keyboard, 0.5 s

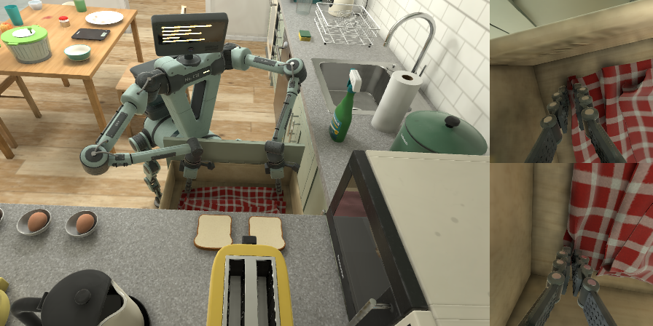R -183 1019 852, -17 98 -1, -1 -1 -100, 3. L 211 1004 858, 21 98 0, -1 0 -100, 9. Camera 1686, 4 70 71, 100 -6 0

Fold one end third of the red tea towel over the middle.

R> a2 r32 w1 x3 L> a1 r26 j1 x4
